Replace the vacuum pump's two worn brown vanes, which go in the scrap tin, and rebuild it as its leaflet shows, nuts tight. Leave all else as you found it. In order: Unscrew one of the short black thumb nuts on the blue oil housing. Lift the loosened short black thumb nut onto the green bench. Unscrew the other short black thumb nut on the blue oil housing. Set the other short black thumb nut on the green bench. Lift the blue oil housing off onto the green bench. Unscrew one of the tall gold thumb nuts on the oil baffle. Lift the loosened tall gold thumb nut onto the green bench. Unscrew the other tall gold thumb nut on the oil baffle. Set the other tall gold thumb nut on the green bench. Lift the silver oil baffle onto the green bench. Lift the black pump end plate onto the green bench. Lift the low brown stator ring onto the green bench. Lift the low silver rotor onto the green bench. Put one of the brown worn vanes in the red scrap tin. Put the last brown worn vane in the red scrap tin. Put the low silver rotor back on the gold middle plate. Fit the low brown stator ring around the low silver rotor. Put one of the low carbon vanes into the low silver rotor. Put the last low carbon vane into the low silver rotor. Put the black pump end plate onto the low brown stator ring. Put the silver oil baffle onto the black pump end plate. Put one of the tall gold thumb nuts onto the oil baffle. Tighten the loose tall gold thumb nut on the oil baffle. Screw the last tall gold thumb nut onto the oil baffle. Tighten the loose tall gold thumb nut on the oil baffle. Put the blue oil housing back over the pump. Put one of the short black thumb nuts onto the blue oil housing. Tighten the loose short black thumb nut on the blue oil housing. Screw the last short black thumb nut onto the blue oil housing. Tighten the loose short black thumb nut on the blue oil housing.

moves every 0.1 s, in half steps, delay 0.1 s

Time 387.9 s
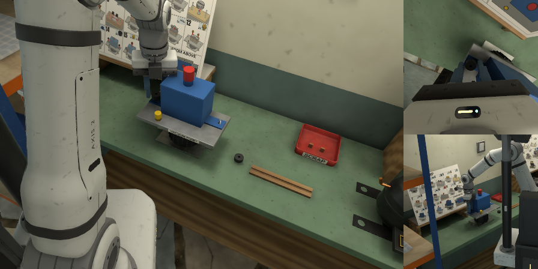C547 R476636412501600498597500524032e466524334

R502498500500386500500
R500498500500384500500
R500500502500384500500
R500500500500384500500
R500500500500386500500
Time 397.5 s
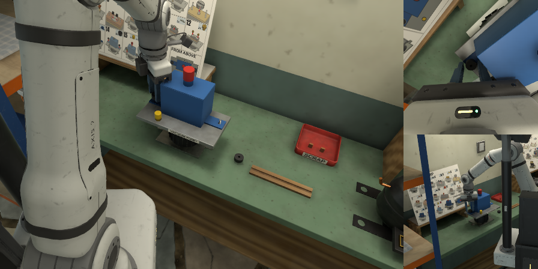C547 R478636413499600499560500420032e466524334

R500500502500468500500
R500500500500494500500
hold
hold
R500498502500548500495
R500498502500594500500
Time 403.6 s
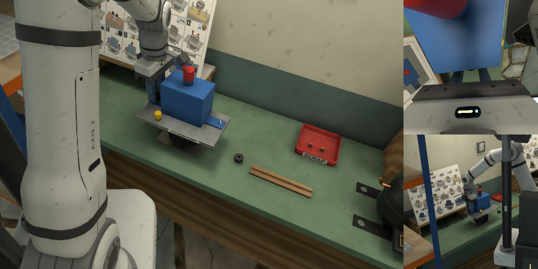C547 R481636411498600500464500407032e466524333

R500500500500386500500
R500500500500386500500
R500500500500384500500
R500500500500392500481
R502500500500432500500
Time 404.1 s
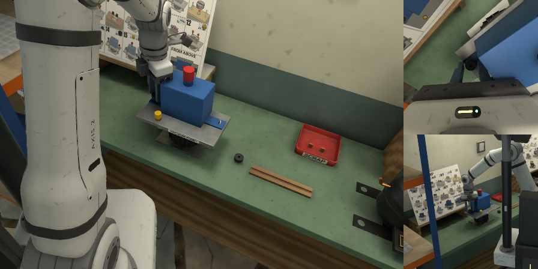C547 R479636413499600499563499423032e466524334

R500500500500474500500
hold
hold
hold
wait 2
R502500500500544500500
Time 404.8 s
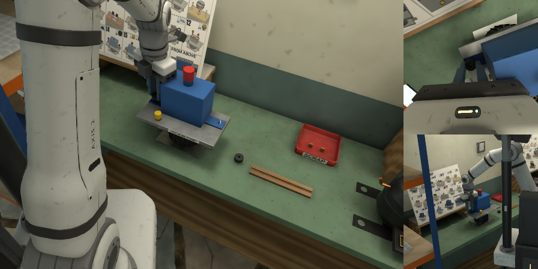C547 R478636413499600498578499437023e466525334

R502500500500588500500
R500500500500606500500
R500498500500608500500
R500498500500608500500
R500498500500606500500
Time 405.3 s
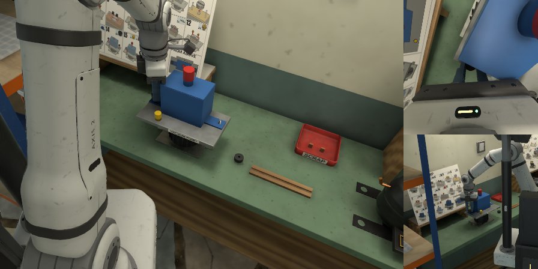C547 R480636412498600499509499400023e466525334

R500498500500606500500
R500498500500608500500
R500498500500608500500
R500498500500608500500
R500498500500608500500
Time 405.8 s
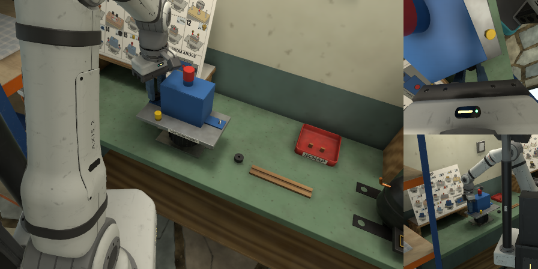C547 R481636410499600501422499437023e466524334

R500498500500608500500
R500498500500606500500
R500498500500606500500
R500498500500608500500
R500498500500608500500
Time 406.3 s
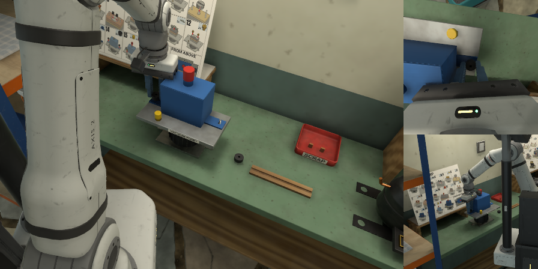C547 R479636408500600502405499530023e466524333

R500498500500608500500
R500500500500604500500
R500500500500590500500
R500500500500578500500
R500500500500570500500
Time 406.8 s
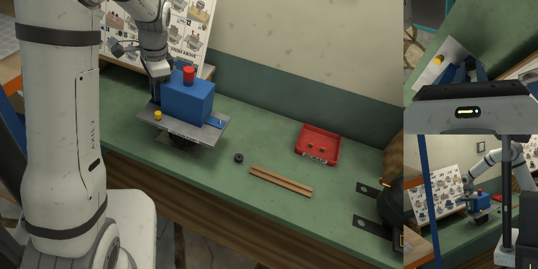C547 R476636408501600501464499593023e466524334

R500500500500568500500
R500500500500570500500
R500500500500566500500
R500500500500542500500
R500500500500518500500
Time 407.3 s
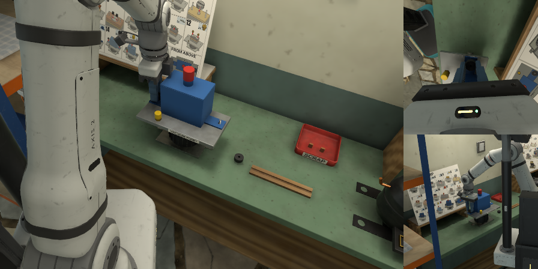C547 R475636410502600500522500598023e466524334

hold
R500500500500500500500
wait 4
R500500500500500500514
R500500500500500500512
hold
hold
